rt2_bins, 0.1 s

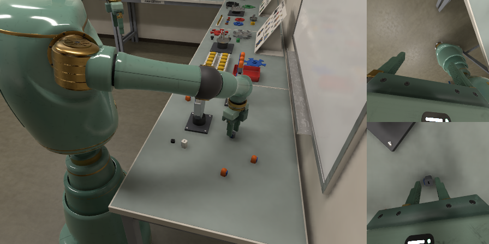R 570 -197 33, 0 0 -100, 93 37 0, 36. L 293 438 304, 0 0 -100, 0 -100 0, 110. Base. Camera 46 -850 711, 33 72 -61, 91 -42 0

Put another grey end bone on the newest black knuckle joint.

0 128 128 124 128 128 128 172 128 128 128 128 128 128 0 128 128 128
